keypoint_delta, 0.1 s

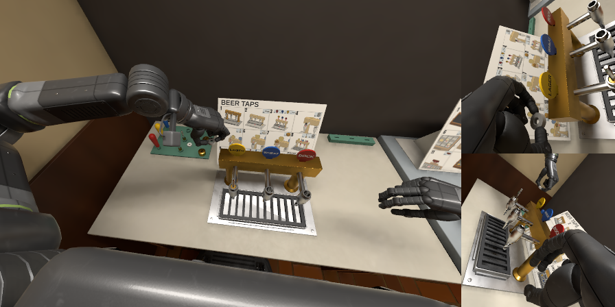R 412 400 128, -36 91 18, -82 -40 41, 26, tips 15 26 124, 24 67 126, 7 68 126, -10 40 66, -21 39 60. L -59 356 311, -5 99 12, -94 0 -33, 10, tips 17 -28 107, 18 -63 108, 6 -44 68, -10 -42 60, -22 -40 54. Base. Head 7 52. Camera 622, 0 80 60, 100 0 0

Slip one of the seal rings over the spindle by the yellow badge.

R500500500504502498496498502t500499500i500499500m500500500r500500500l500500500 L519500469507501503500501495t500499499i500503499m500500499r500500499l500500500 B500500500 E499500
